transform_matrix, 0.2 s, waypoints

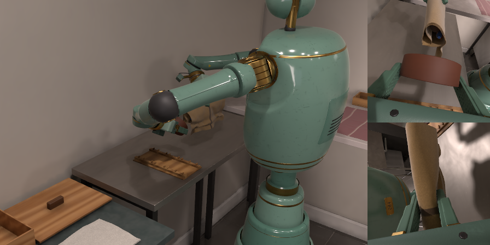R 383 -4 1020, -62 48 -62, 70 -1 -71, 26. L 378 195 989, -1 -86 -50, -100 1 0, 84. Base. Camera -624 1520 1728, 54 -74 -40, -80 -60 3
right matrix: 0.344 0.704 -0.621 0.383 0.879 -0.010 0.476 -0.004 0.329 -0.710 -0.623 1.020; gripper: 0.026
left matrix: -0.006 -1.000 -0.009 0.378 -0.504 0.011 -0.864 0.195 0.864 -0.001 -0.504 0.989; gripper: 0.084
base: 0.000 0.000 0.000

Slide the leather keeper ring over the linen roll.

right matrix: 0.351 0.673 -0.651 0.384 0.881 -0.003 0.473 -0.004 0.316 -0.740 -0.594 1.027; gripper: 0.021
left matrix: -0.006 -1.000 -0.009 0.377 -0.504 0.011 -0.864 0.195 0.864 -0.001 -0.504 0.989; gripper: 0.078
